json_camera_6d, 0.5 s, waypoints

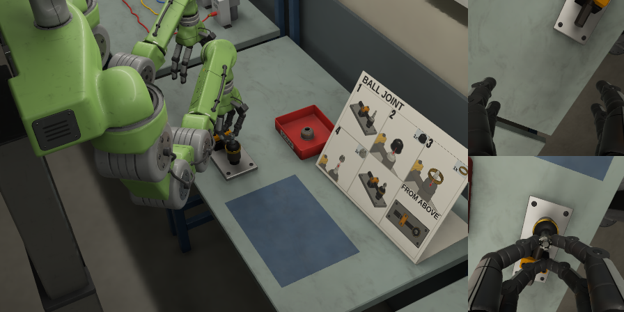R -18 -66 1785, 8 74 67, -72 51 -48, 11, tips 18 -14 146, 18 14 146, -18 5 145, -18 -5 145. L -115 -271 1927, 8 74 67, -64 56 -54, 126, tips 18 74 146, 18 -74 146, -18 -74 147, -18 74 147. Base. Camera 1260, -8 -74 -67
{"right": {"position": [-0.018, -0.066, 1.785], "rotation": [0.692, 0.440, -0.573, -0.717, 0.508, -0.477], "gripper": 0.011, "thumb": [0.018, -0.014, 0.146], "index": [0.018, 0.014, 0.146], "middle": [-0.018, 0.005, 0.145], "ring": [-0.018, -0.005, 0.145]}, "left": {"position": [-0.115, -0.271, 1.927], "rotation": [0.768, 0.382, -0.515, -0.636, 0.556, -0.535], "gripper": 0.126, "thumb": [0.018, 0.074, 0.146], "index": [0.018, -0.074, 0.146], "middle": [-0.018, -0.074, 0.147], "ring": [-0.018, 0.074, 0.147]}, "base": [0.000, 0.000, 0.000]}

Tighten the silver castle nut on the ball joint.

{"right": {"position": [-0.013, -0.069, 1.787], "rotation": [0.371, 0.597, -0.712, -0.925, 0.303, -0.228], "gripper": 0.000, "thumb": [0.019, 0.002, 0.139], "index": [0.019, -0.009, 0.135], "middle": [-0.018, -0.017, 0.133], "ring": [-0.018, 0.015, 0.133]}, "left": {"position": [-0.115, -0.271, 1.927], "rotation": [0.768, 0.383, -0.514, -0.636, 0.556, -0.535], "gripper": 0.126, "thumb": [0.018, 0.074, 0.147], "index": [0.018, -0.074, 0.147], "middle": [-0.018, -0.073, 0.147], "ring": [-0.018, 0.074, 0.147]}, "base": [0.000, 0.000, 0.000]}
